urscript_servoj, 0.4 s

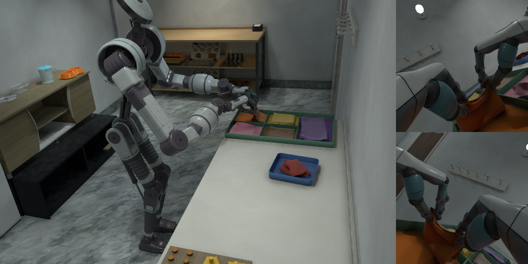R joints 47 13 -70 99 -36 -47 72, 658 251 96, 62 33 -72, 64 32 70, 0, tips 22 45 155, 31 66 156, 5 64 156. L joints 6 46 -4 105 -76 15 120, 655 350 96, 62 -32 -72, -64 32 -70, 2, tips 21 -43 155, 30 -63 155, 6 -67 155. Torso joints 530. Base. Camera 804 -1841 1024, -21 87 -45, 98 20 -7
servoj([0.8226, 0.2318, -1.2205, 1.7281, -0.6288, -0.8128, 1.2538]) # right
rq_move(254) # right
set_thumb([0.022, 0.045, 0.155]) # right
set_index([0.031, 0.066, 0.156]) # right
set_middle([0.005, 0.064, 0.156]) # right
servoj([0.1087, 0.8065, -0.0671, 1.8361, -1.3345, 0.2668, 2.0959]) # left
rq_move(251) # left
set_thumb([0.021, -0.043, 0.155]) # left
set_index([0.030, -0.063, 0.155]) # left
set_middle([0.006, -0.067, 0.155]) # left
set_torso([0.530])
set_base([0.000, 0.000, 0.0000])

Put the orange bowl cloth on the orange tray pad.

servoj([0.8029, 0.2214, -1.2191, 1.7299, -0.6551, -0.8331, 1.2567]) # right
rq_move(255) # right
set_thumb([0.022, 0.064, 0.149]) # right
set_index([0.029, 0.054, 0.151]) # right
set_middle([0.006, 0.058, 0.153]) # right
servoj([0.0996, 0.7770, -0.0349, 1.8253, -1.2981, 0.3198, 2.0357]) # left
rq_move(255) # left
set_thumb([0.022, -0.063, 0.149]) # left
set_index([0.029, -0.052, 0.151]) # left
set_middle([0.006, -0.061, 0.152]) # left
